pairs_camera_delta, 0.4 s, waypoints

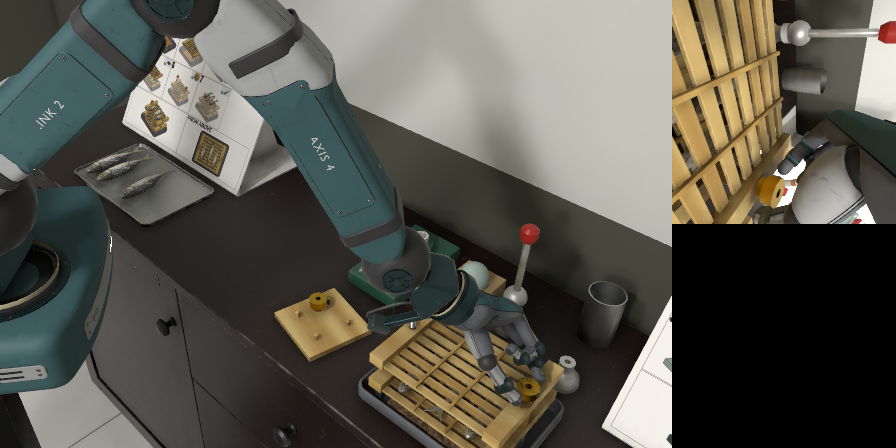R 228 191 809, 45 89 -4, 69 -32 65, 23, tips 15 20 124, 15 74 125, 6 43 74. Base. Camera 1597, 1 -80 -60

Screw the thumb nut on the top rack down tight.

position x=+0 y=+0 z=+0 rotation rx=+0.1 ry=+0.0 rz=+0.0 grip=-9 thumb thumb_x=+0 thumb_y=+6 thumb_z=+0 index index_x=+0 index_y=-8 index_z=+0 middle middle_x=+0 middle_y=+0 middle_z=+0 | base forward=+0 left=+0 turn_left=+0.0
